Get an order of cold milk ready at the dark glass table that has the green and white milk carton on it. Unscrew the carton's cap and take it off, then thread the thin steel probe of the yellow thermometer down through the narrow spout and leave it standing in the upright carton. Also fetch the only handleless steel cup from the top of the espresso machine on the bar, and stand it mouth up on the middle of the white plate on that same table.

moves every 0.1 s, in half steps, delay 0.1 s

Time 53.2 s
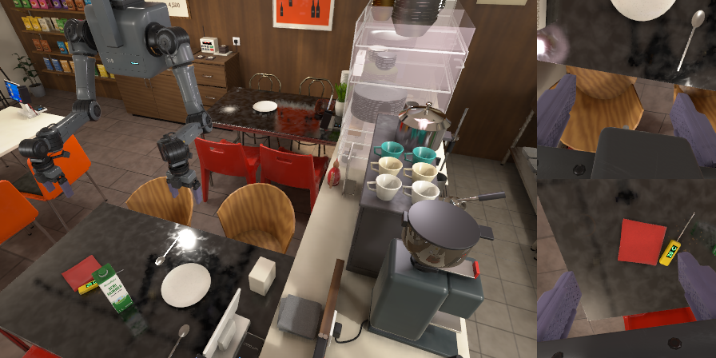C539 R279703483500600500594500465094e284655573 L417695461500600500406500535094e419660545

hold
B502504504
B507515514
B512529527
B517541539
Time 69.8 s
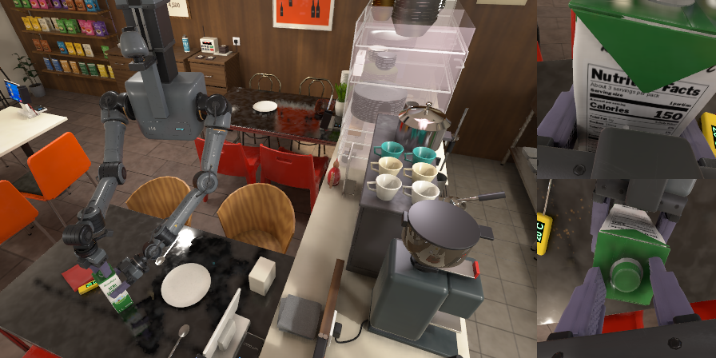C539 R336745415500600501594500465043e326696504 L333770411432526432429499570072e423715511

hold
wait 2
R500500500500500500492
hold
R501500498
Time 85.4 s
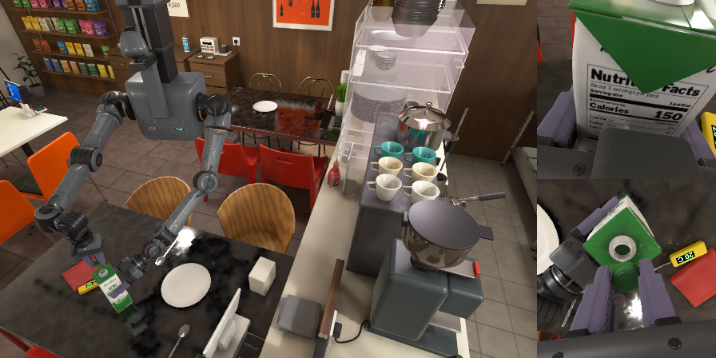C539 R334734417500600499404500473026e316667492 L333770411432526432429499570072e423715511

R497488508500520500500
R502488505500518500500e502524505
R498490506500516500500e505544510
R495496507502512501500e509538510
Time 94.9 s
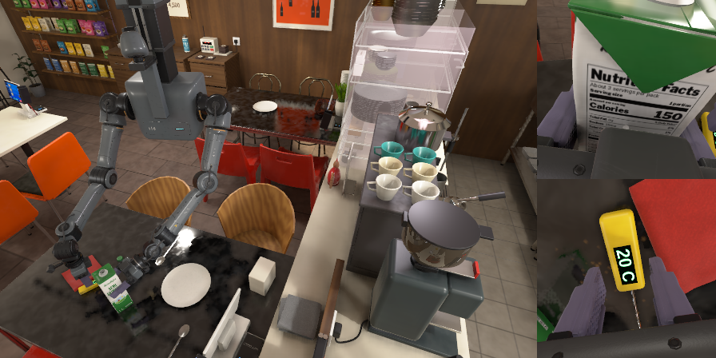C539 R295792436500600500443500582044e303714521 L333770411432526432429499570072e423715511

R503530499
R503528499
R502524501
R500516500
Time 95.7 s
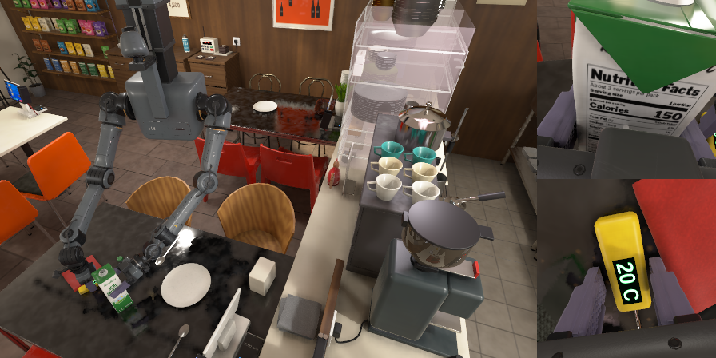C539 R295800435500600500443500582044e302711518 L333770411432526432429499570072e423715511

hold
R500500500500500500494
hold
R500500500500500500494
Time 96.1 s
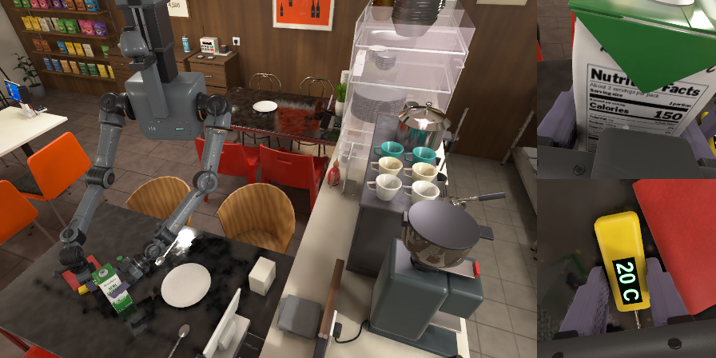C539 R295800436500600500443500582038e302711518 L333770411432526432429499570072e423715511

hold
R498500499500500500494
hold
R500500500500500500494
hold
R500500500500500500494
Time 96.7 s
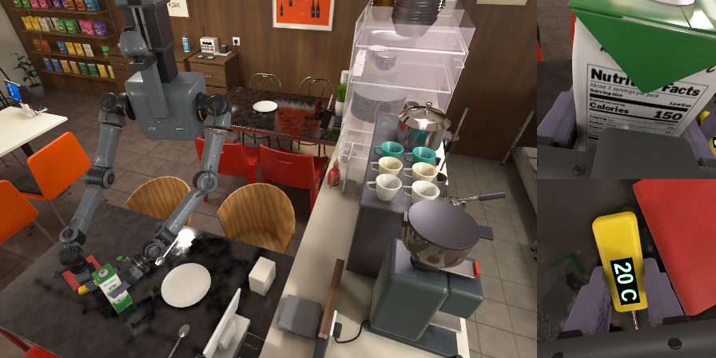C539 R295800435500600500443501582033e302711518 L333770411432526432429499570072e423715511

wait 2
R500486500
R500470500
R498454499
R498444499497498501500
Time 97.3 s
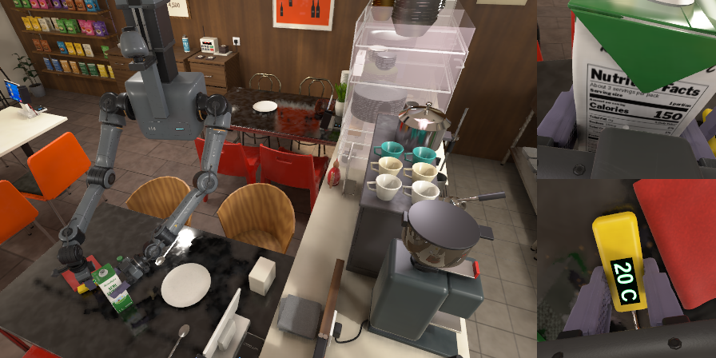C539 R295797435500600499443501582033e302712520 L333770411432526432429499570072e423715511

R501444498488492504500e509534541
R501450498478486507500e506542555
R502456501474482508500
R501458498473482510500
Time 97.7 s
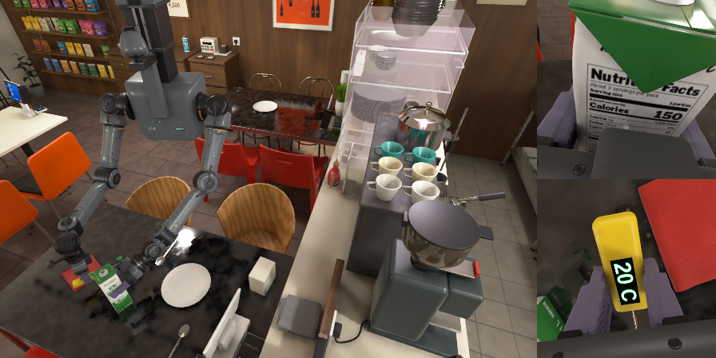C539 R295785435497599490438506578033e303719528 L333770411432526432429499570072e423715511

R501460498471482509500
R503458499471482509500
R503458499473482510500
R503458497474482508500
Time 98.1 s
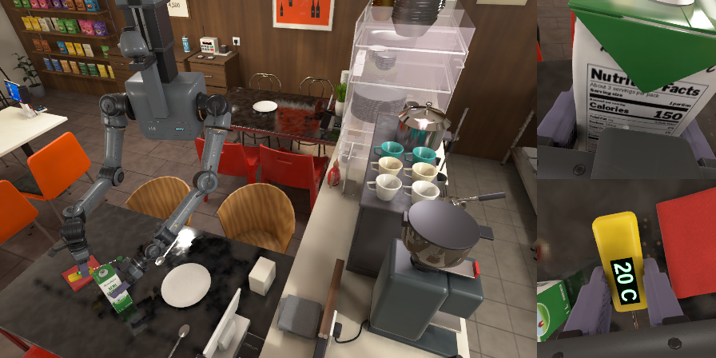C539 R296774435492594466426518565033e299726543 L333770411432526432429499570072e423715511

R503458499472482507500
R503456499471482509500e468508548
R503456499471482509500
R503456497472482507500
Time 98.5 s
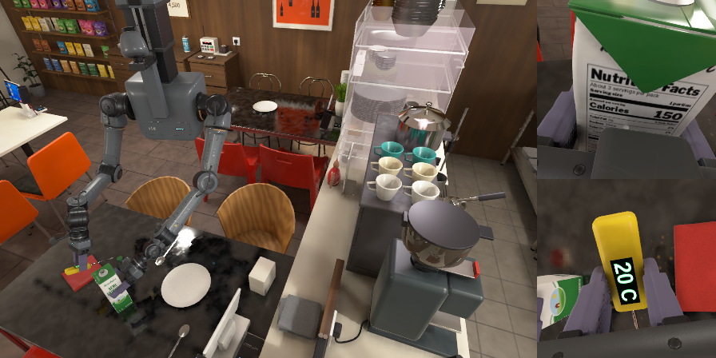C539 R296765435492585448418524551033e294728551 L333770411432526432429499570072e423715511

R503456499472482507500
R504456501471482509500
R506456502473482510500
R506456500474482508500
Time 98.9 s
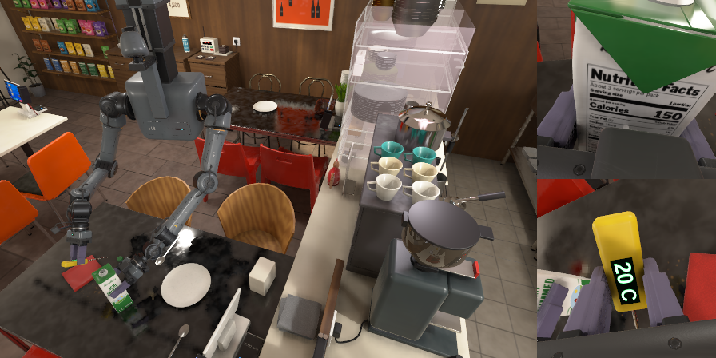C539 R297756435496572430410527534033e284727560 L333770411432526432429499570072e423715511

R508454496472484507500
R513450494471484509500e478492526
R520442490471482509500e485494518
R528436487471482509500
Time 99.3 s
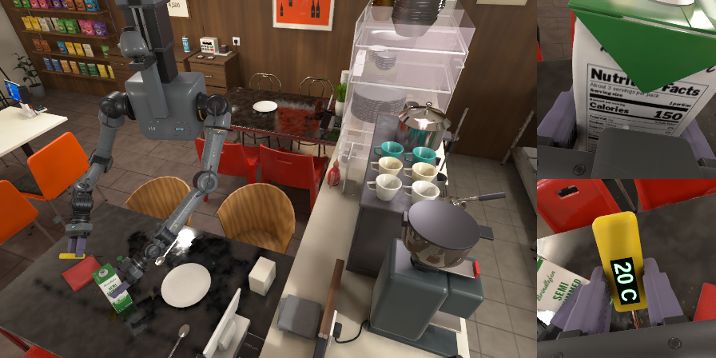C539 R299745434501556417405526516033e277724566 L333770411432526432429499570072e423715511

R531434483471482509500
R534434482471482509500
R535434485474482508500
R535434485474482508500e499498491
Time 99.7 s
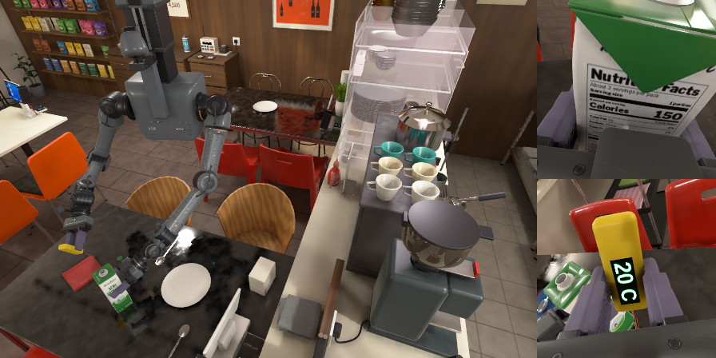C539 R307729430512535407402520495033e274722566 L333770411432526432429499570072e423715511

R533432484471482509500
R536434483471482509500
R538436482471482509500
R546442478474484508500
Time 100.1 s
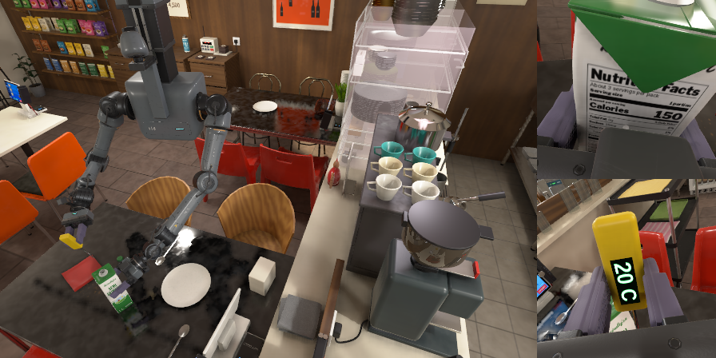C539 R315714427523516404403510478033e273722563 L333770411432526432429499570072e423715511

R556454469479488505500
R565466459483490505500
R564482457489492502500
R556498462493494502500e544510458
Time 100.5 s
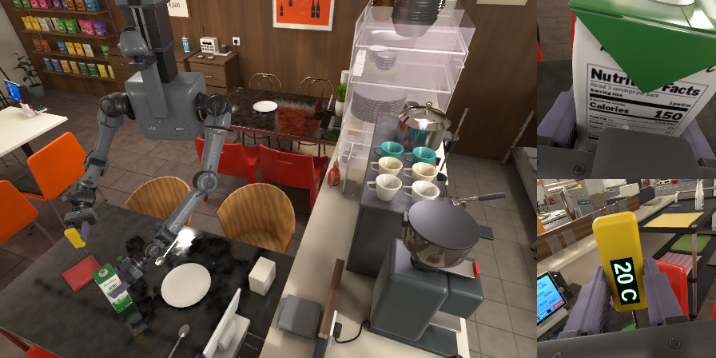C539 R326705420531503405405502469033e277722555 L333770411432526432429499570072e422715511

R541508474e537508473
R527510484
R509506493
R503502499
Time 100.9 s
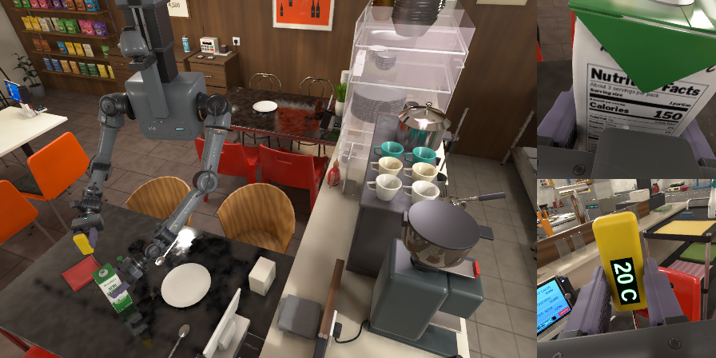C539 R336706414534501406406500466033e285724548 L333770411432526432429499570072e422715511

R500500500
hold
hold
R500502500
R499504502497500501500
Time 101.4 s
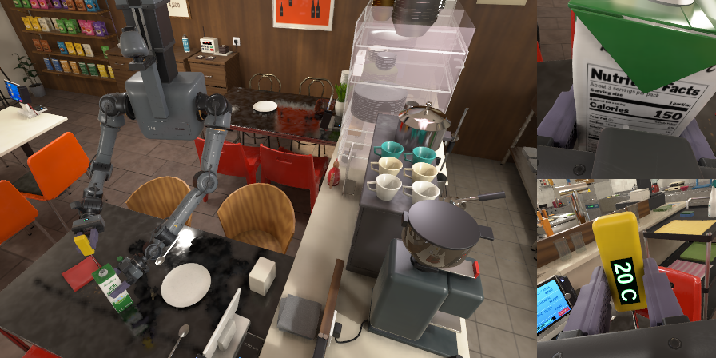C539 R336707414534501406406500466033e285724548 L333770411432526432429499570072e422715511

R501506503
R501508503
R504510501
R502512501
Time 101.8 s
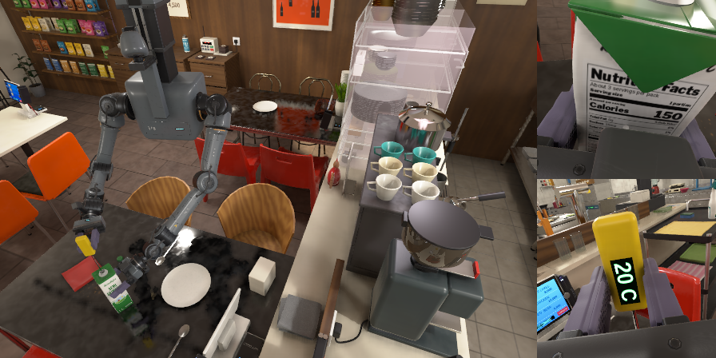C539 R337708414534500406406499466033e285724549 L333770411432526432429499570072e422715511

R500512500498500499500
R499510502
R500510500
R500510500
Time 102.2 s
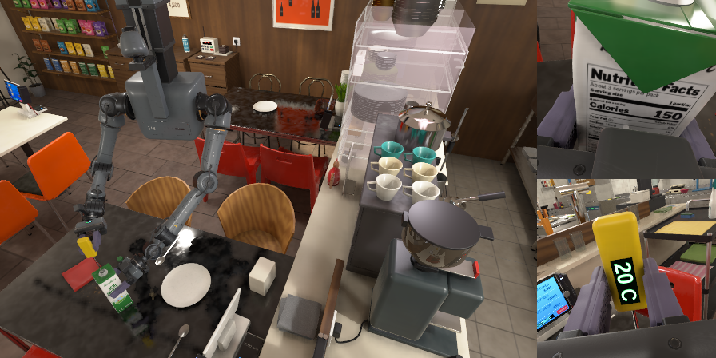C539 R337711414534499406406499466033e286724549 L333770411432526432429499570072e422715511

R500510500
R500512500
R500512500
R500510500
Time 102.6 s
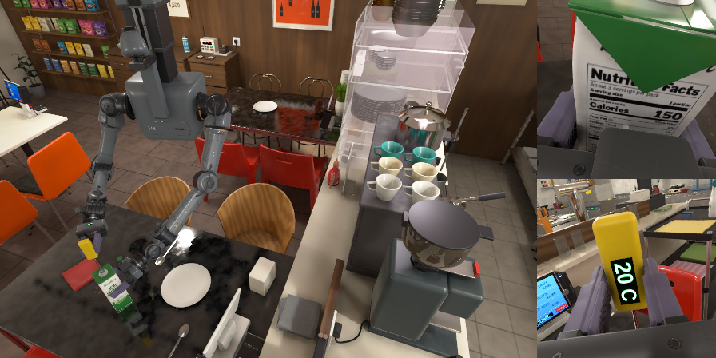C539 R337713414534499406406499466033e286725550 L333770411432526432429499570072e422715511

R500510500
R500510500
R500510500
R501510498
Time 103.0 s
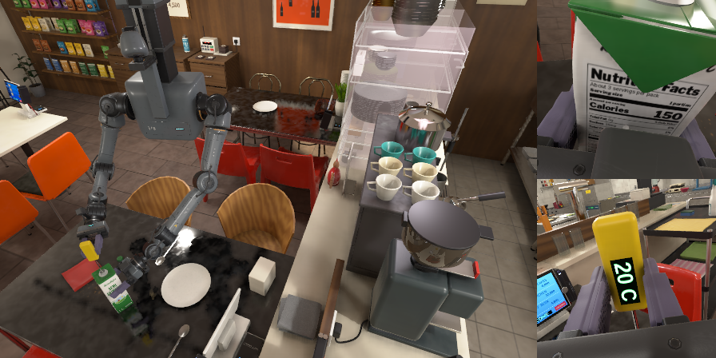C539 R337715414534499406406499466033e286725550 L333770411432526432429499570072e422715511

R501512498
R500512500
R500512500
R500510500
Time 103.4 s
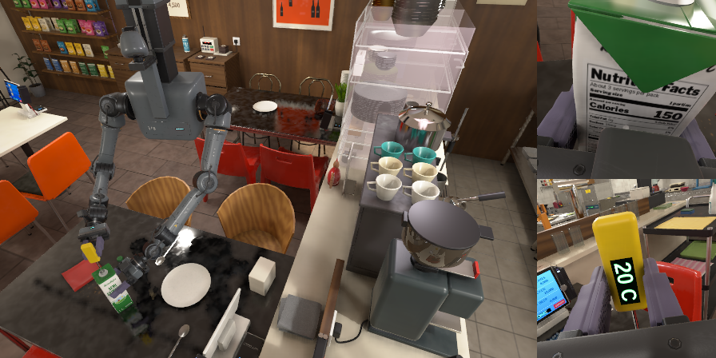C539 R337718414534499406406499466033e287725550 L333770411432526432429499570072e422715511

R500510500
R500512500
R500512500
R498510499
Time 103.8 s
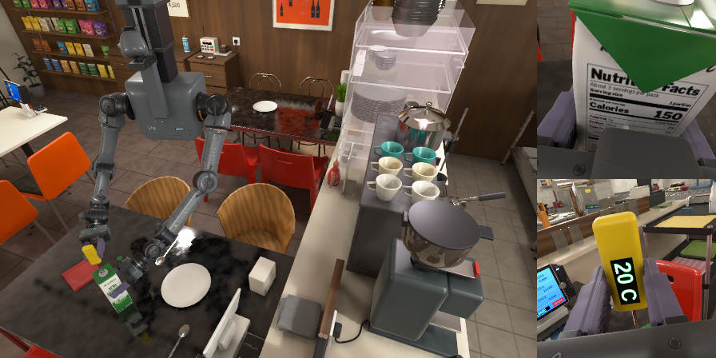C539 R337721414534499406406499466033e287725551 L333770411432526432429499570072e422715511

R498510499
R500510500
R500512500
R500512500
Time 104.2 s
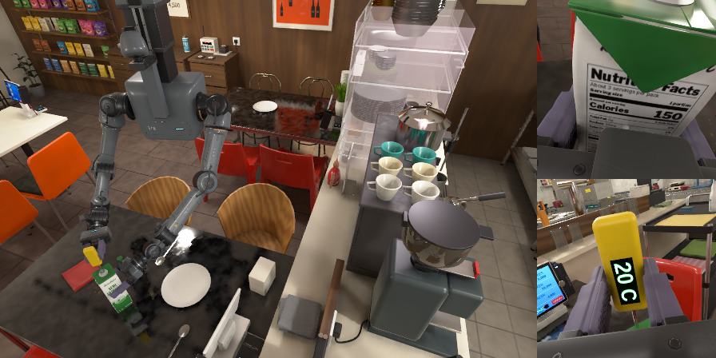C539 R337723414534499406406499466033e288726551 L333770411432526432429499570072e422715511

R500510500
R500510500
R500512500
R500512500
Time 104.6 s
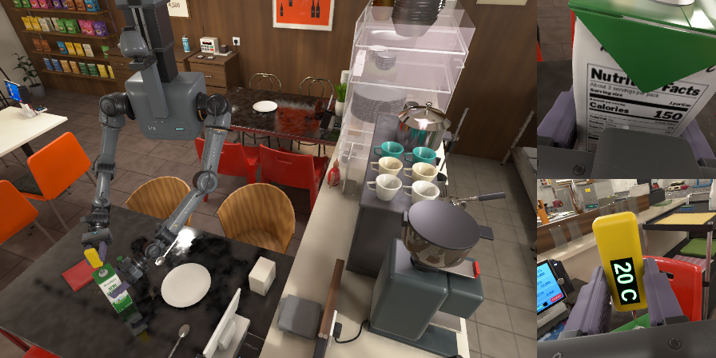C539 R337726414534499406406499466033e288726551 L333770411432526431429499570072e422715511

R500510500
R500510500
R500512500
R500512500
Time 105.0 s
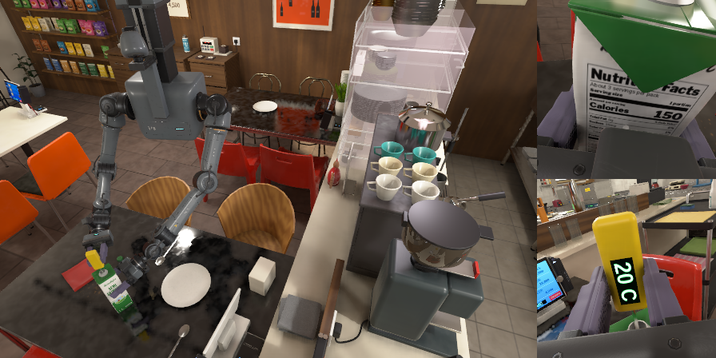C539 R337728414534499406406499466033e288726551 L333770411432526431429499570072e422715511

R500508500
R500506500
R500504500
hold
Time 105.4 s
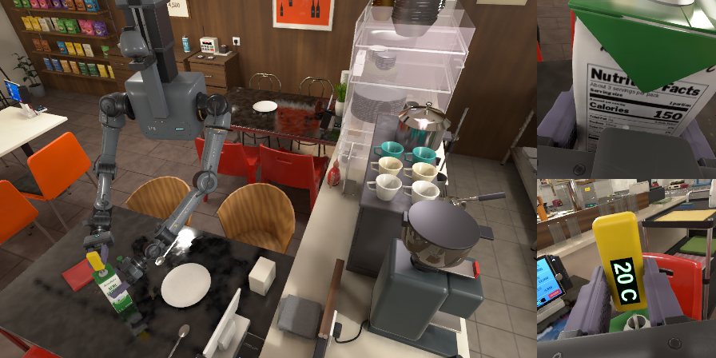C539 R337730414534499406406499466033e289726551 L333770411432526431429499570072e422715511

hold
R500500500
R497504501
R497506501
R497508501
R497508501
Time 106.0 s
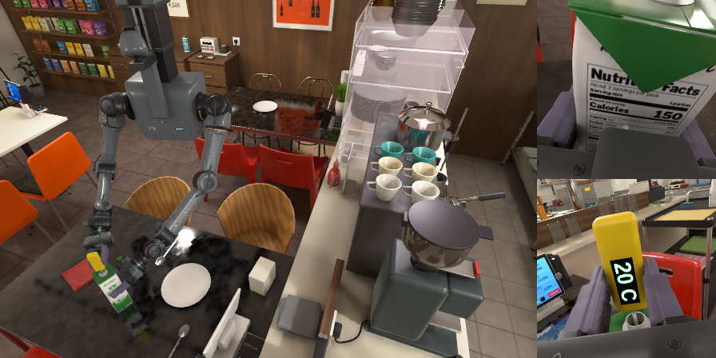C539 R336731414534499406406499466033e289726551 L333770411432526431429499570072e422715511

R497510501
R500510500
R500508500e510506501
R500504500e508504503
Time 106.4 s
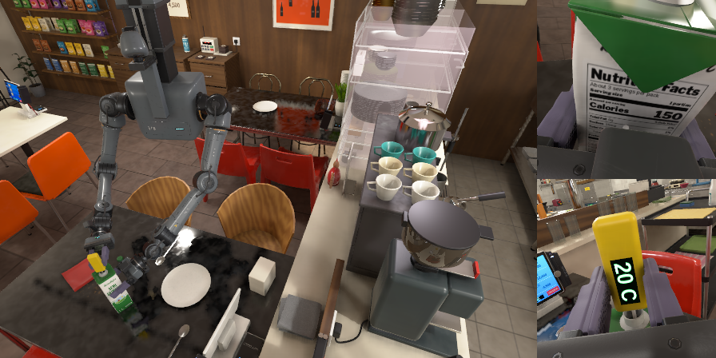C539 R336733414534499406406499466033e289726552 L333770411432526431429499570072e422715511

R500504500
R498502499
R500502500
R500502500
